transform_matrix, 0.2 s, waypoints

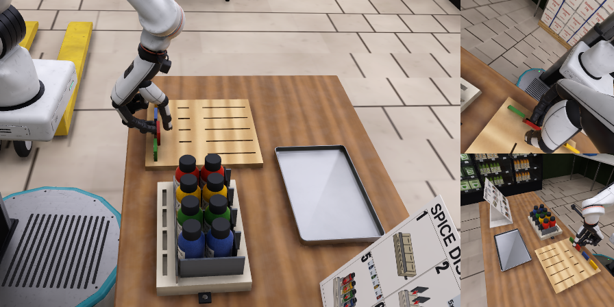R 440 -105 897, 35 4 -94, -93 -10 -35, 16, tips 21 28 178, 28 64 169, 7 66 167, -14 57 94, -30 55 85. Base. Camera 586 -1061 1644, 4 76 -65, 100 -1 6
matrix: 0.103 -0.932 0.347 0.440 -0.995 -0.097 0.035 -0.105 0.001 -0.349 -0.937 0.897; gripper: 0.016; thumb: 0.021 0.028 0.178; index: 0.028 0.064 0.169; middle: 0.007 0.066 0.167; ring: -0.014 0.057 0.094; little: -0.030 0.055 0.085
base: 0.000 0.000 0.000

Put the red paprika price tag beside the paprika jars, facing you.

matrix: 0.103 -0.932 0.348 0.440 -0.995 -0.097 0.035 -0.105 0.001 -0.349 -0.937 0.897; gripper: 0.014; thumb: 0.021 0.030 0.177; index: 0.028 0.063 0.169; ring: -0.014 0.057 0.093
